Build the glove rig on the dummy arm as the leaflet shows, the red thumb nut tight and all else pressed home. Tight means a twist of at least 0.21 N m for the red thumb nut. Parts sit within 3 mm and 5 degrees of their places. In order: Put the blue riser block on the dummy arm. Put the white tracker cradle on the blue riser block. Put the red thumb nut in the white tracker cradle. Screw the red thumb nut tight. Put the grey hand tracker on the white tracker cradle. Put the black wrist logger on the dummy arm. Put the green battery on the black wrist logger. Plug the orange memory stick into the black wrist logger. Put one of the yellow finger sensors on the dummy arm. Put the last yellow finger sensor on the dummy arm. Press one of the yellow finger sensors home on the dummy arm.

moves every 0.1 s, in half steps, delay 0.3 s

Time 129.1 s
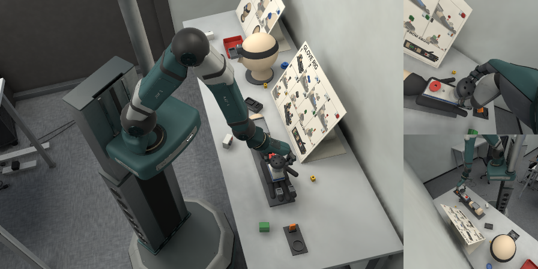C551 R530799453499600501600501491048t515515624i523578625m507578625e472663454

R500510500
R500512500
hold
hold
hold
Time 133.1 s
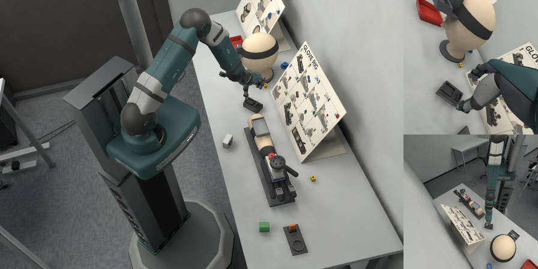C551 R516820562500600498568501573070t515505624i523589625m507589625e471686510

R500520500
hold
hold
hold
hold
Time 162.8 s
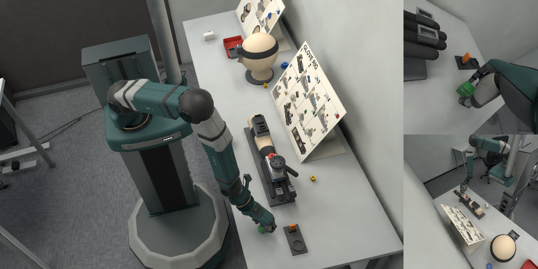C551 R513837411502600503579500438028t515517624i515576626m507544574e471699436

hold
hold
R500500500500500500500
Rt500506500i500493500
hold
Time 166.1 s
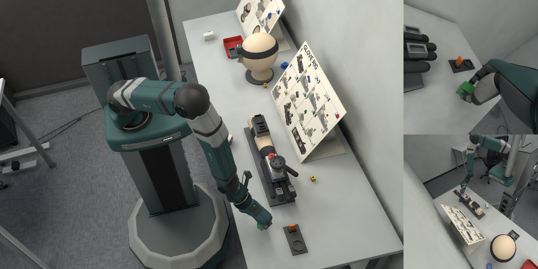C551 R512832411508599508572500430010t515527624i516559626m507545564e468694437

R501502494 B534500500
B527500500
B514500501
hold
hold
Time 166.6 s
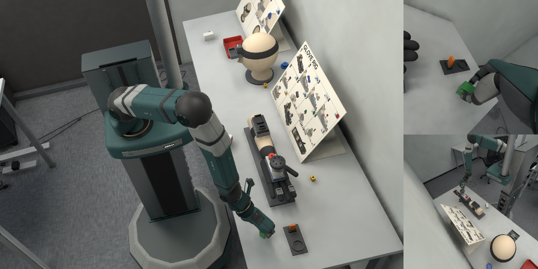C551 R514832401508599508572500430010t515527624i516559626m507545564e470694427

hold
hold
hold
hold
hold
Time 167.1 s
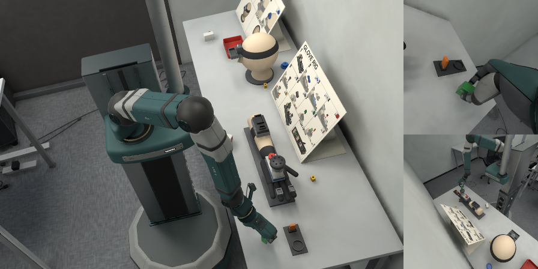C551 R515832398508599508572500430010t515527624i516559626m507545564e471694424

R499498502
R497492521500496500500
R493482547500492500500
R487472575500486500500
R484466596500482500500
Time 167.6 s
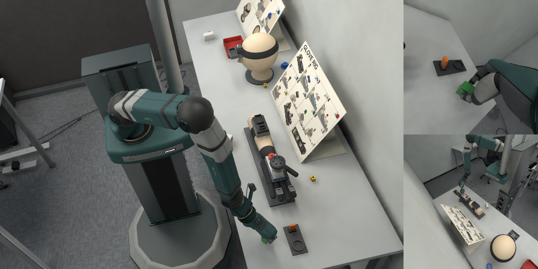C551 R515831399508599508572500430010t515527624i516559626m507545564e471693425

R485462609500480500500
R484460615500478500500
R483462617500476500500
R483466619502474500500
R485466619502472501500t502514496m500500499
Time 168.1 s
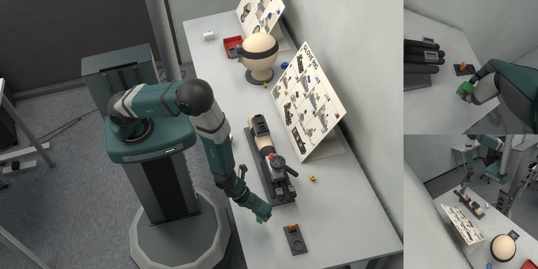C551 R512824418507599508580499440010t515527624i516559626m507545564e472685434

R487464618502472501500
R485462619502470500500
R485460617502468500500
R487460616500468500500
R487460618502468501500
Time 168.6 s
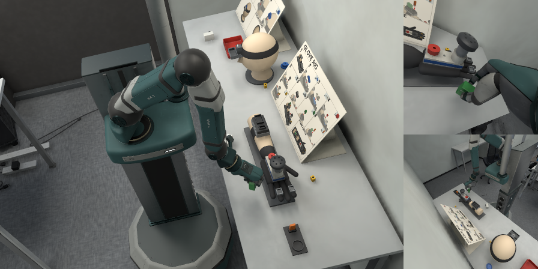C551 R507815447504599509592500460010t515528624i516559626m507545563e471675452

R490462620502466501500
R490464620502466500500
R491462619502466500500
R493462619500466500500
R507466614500470502500
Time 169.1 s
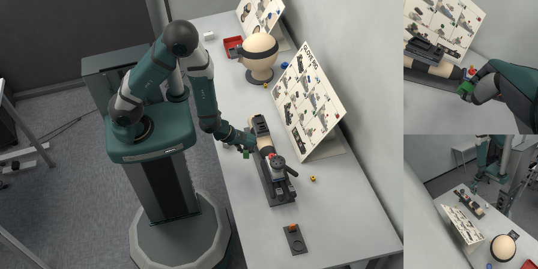C551 R503805476501599510599500488010t516528624i516559626m507545563e464665470

R525472605502476501500
R560482586502486501500
R585496564503496503500
R576512542
R547522524
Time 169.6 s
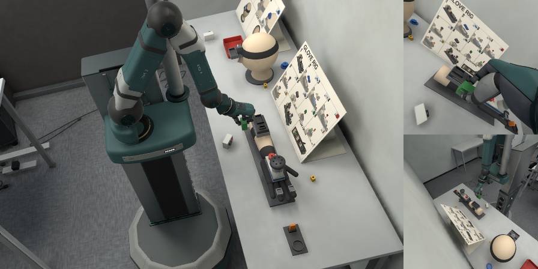C551 R506796505498599510599500516010t516528624i516559626m507545563e454660484

R521518509
hold
hold
hold
hold
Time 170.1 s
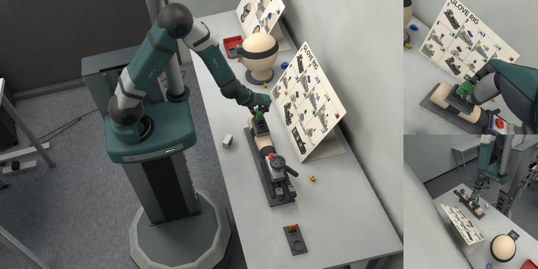C551 R520799513496599511599502517010t516528624i516559626m507545563e461666487

R498500500501498498500
R497502503501498496500
R497506503499498496500
R500508502500498498500
R500508500
R498506500
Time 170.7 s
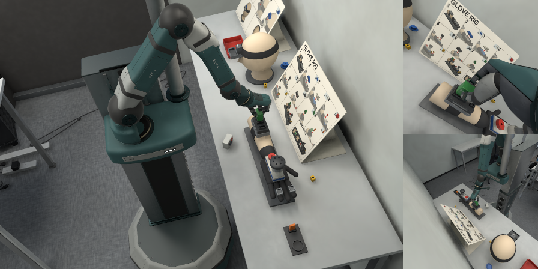C551 R519799513498599512598499518010t516528624i516559626m507545563e461666488

R499506502
R500506502
hold
hold
R500502500
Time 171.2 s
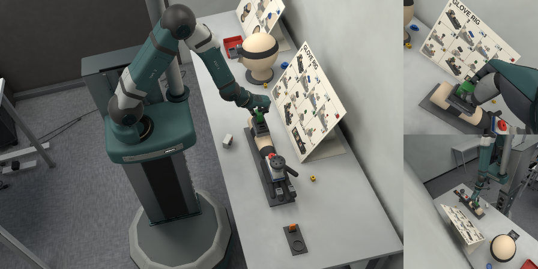C551 R519801513499599511598499518010t516528624i516559626m507545563e463667488

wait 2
R500506500
R500508500
R500510500
R500512500
R500512500
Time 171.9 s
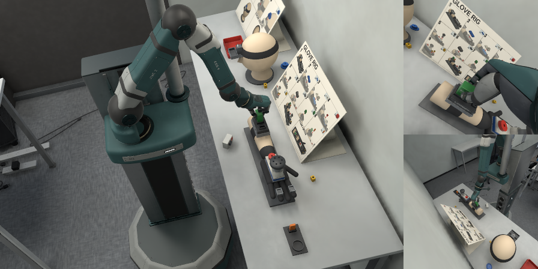C551 R519801513499599511598499518010t516528624i516559626m507545563e463668488

R500514500
R500514500
R500512500
R500512500
hold
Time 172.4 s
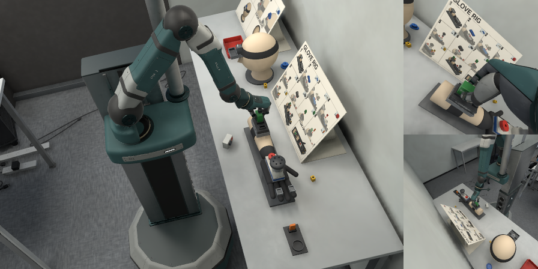C551 R520803513499599511598499518010t516527624i516559626m507545563e464669489

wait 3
R500506500
R500502500
R500500500
R500496500
hold
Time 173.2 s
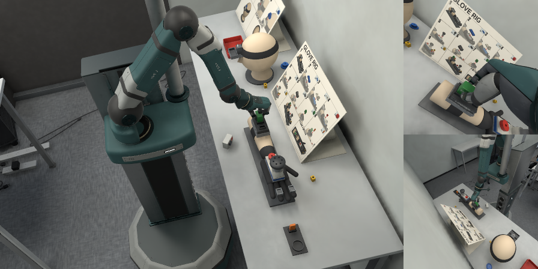C551 R520803513499599511598499518010t516527624i516559626m507545563e464669489

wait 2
Rt501511498i502490497
Rt500504499i500497499
Rt500499500i500501500
Rt500497500i499503500
Rt500495500i499505500
Rt500492499i500512499m500499505
Rt500495500i500510500m500499504
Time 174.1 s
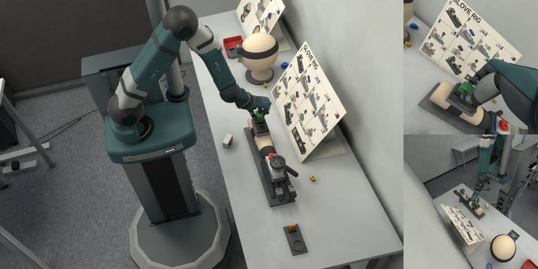C551 R520803513499599511598499518012t515526624i516560626m507545563e464668489

Rt500501500i500506500m499499508
R500500500500498500500m499500506
R499492502493488498500m499500506
R497482503484476494500m500500502
R497470505474462488500m500500502
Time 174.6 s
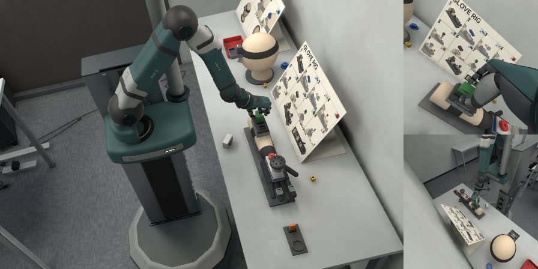C551 R520802513499599511598499518022t515520624i515571626m506544569e464668489

R498462507467450483500
R495462505465446482500
R493468504465448482500m500500501
R495476503472458484500
R497484505479470489500
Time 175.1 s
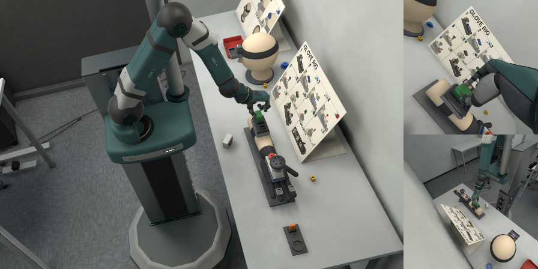C551 R520797514506600495590497543020t515522624i515571626m506544573e459664488

R499492504488484495500
hold
hold
hold
B504500500
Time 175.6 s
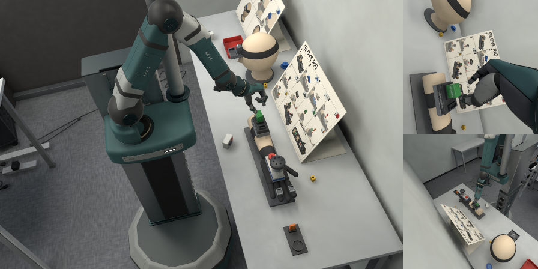C551 R519791514523595477570500571020t515522624i515571626m506543574e454661488

R500500500500500500500 B516500500
B531500500
B545500500
B553500500
B555500501
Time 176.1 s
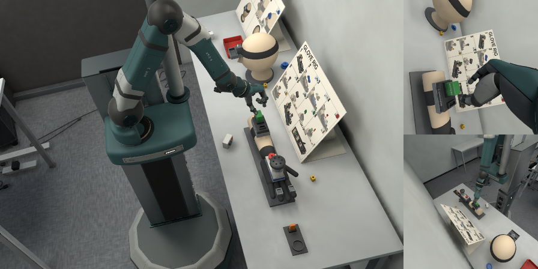C551 R520791508523595477570500571020t515522624i515571626m506543574e455661482

B550500501
B539500500
R499500502 B523500500
hold
hold
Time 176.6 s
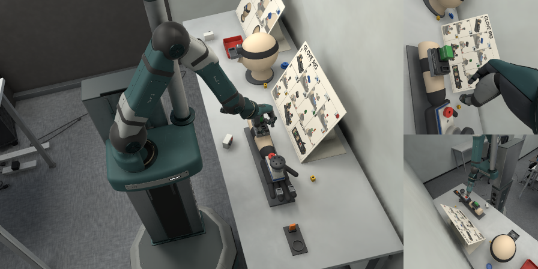C551 R525791484523595478570500571020t515522624i515571626m506543574e459661461

hold
hold
hold
hold
hold
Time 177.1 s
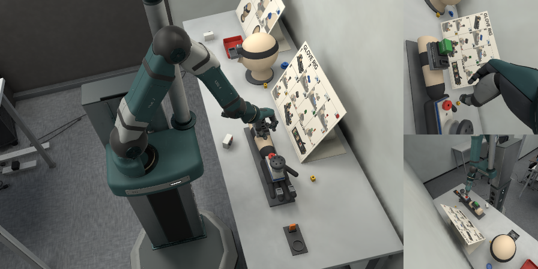C551 R526791481523595477570500571020t515522624i515571626m506543574e460661455

hold
hold
R503492479500506500500
R510484455500512500500
R513476425500518500500
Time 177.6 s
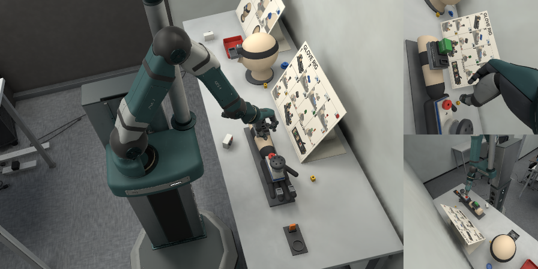C551 R526791481523595477570500571020t515522624i515571626m506543574e460661455

R516474404500522500500
R522482392500526500500
R523494388500528500500
R520504386498528500500
R518510385498526500500
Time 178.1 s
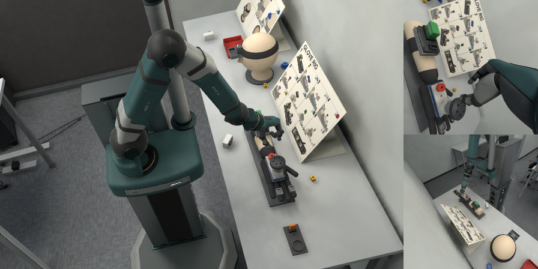C551 R528786464519595475580500560020t515522624i515571626m506543574e458658448

R517520383498526500500
R518532385498526499500
R518552395498524499500
R515570406498520500500
R513584419498518500500
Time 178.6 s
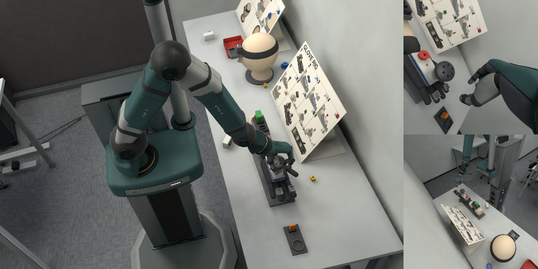C551 R533790434512595470593500537020t515522624i515571626m506543574e463660436

R512592429500514498500
R512598438500512498500
R509596442500512500500
R505582460500508500500
R503562479
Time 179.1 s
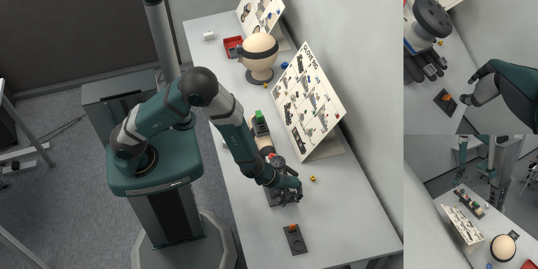C551 R537811414507595469597500523020t515522624i515571626m506543574e480676425

R500536492
R499512496500500498500
hold
hold
hold
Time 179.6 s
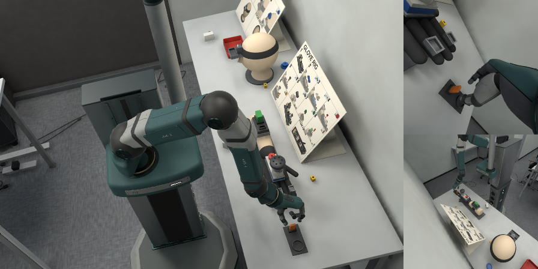C551 R538825408506595468598501519020t515522624i515571626m506543574e487688420

R502514501t500499500i500501500
R502528501502502501500
R502536501
R500532500502502500500
R500528500
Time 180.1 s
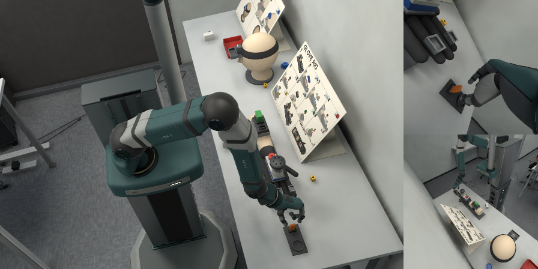C551 R538828408506595469598500518021t515522624i515572626m506543574e488691420

R500524500
R500514502
hold
R500500500
hold
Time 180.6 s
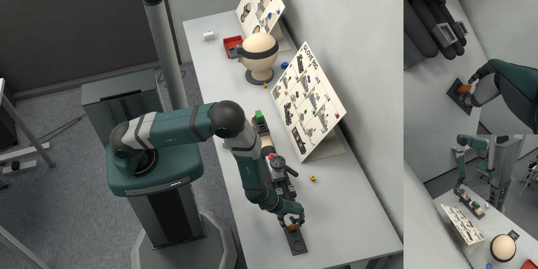C551 R538834408505595469598500517022t515521624i515572626m506543574e491696419

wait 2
Rt500505500i500494500
hold
Ri500494500
Rt500504500i500493500
Rt500504500i500494500
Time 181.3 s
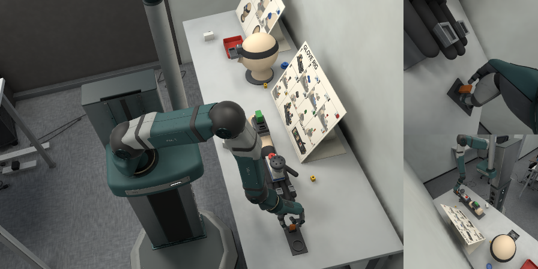C551 R538834408505595469598500518016t515525624i515568626m506543574e491697420

Ri500493500
Rt500504500i501493500
Rt500501500i501497499
Rt500506498i501493497m500500499
Rt501511497i502489496m500500497
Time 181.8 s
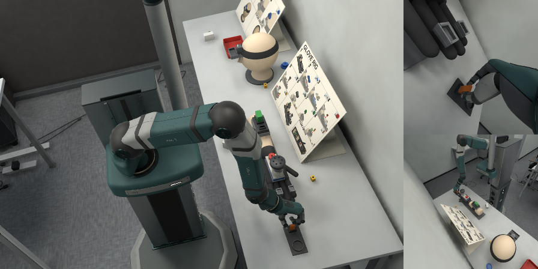C551 R538834408506595469598500518009t515529625i515561627m506543574e491697420

Rt501514496i502487495
Rm500500497
Ri502486495m500500497
Ri502487496m500500497
Rm500500497
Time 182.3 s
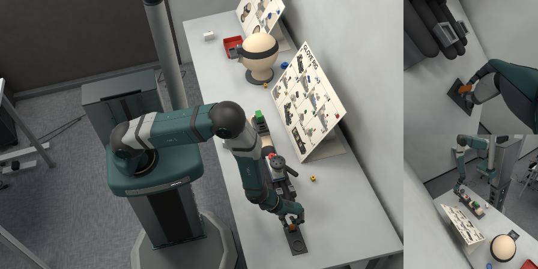C551 R538834408505595469598500518007t516530624i516559625m506544571e491697420

hold
Rm500500497
R500488500
R500468502
R509448504m500500497
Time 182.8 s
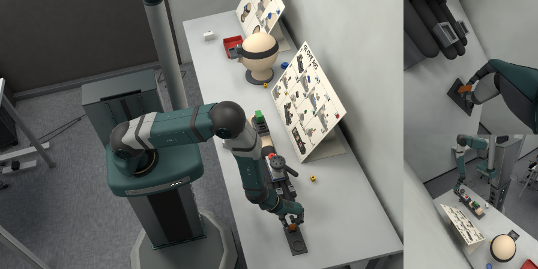C551 R538834408506595469598500518007t516530624i516560626m506544568e491697420

R527434508500498500500
R550430511500496500500
R569432512500494500500
R575438513500494502500
R577440511500494500500
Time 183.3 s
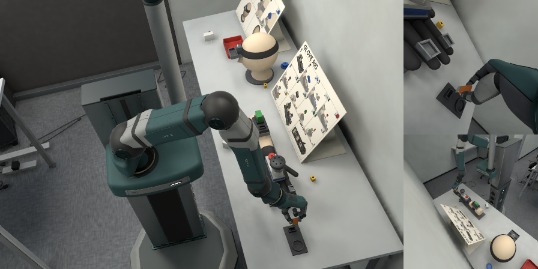C551 R544821410506595470598500519007t516530624i516559626m506544563e486686422

R566446509500496500500
R549458509500496500500
R530474507
R514488505
hold
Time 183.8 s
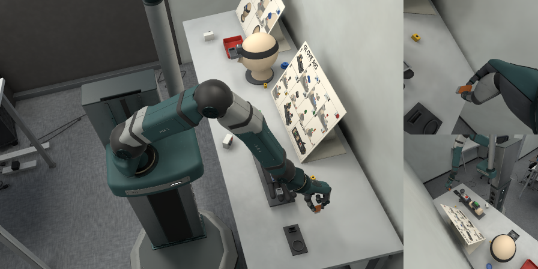C551 R561807412507595470597501523007t515530624i516559626m506544563e484681425

hold
hold
Rt502513496m500501499
hold
hold
B498500500
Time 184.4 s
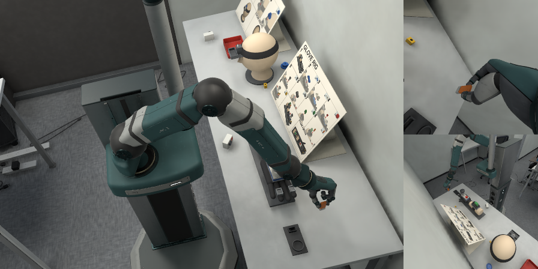C551 R563806413507595470597500524007t516530624i516560626m506544563e484681426

B491500500
B480500500
B469500500
B459500500
B451500500
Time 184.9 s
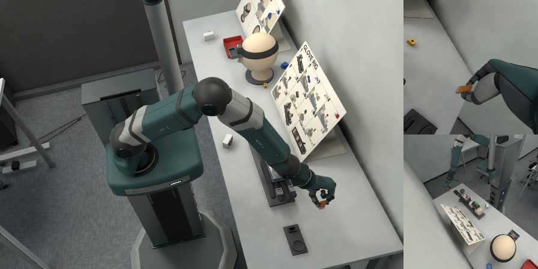C551 R563806415507595470597500524007t516530624i516560626m506545562e483681427

B443500500
B437500500
B433500500
B430500499
B430500499
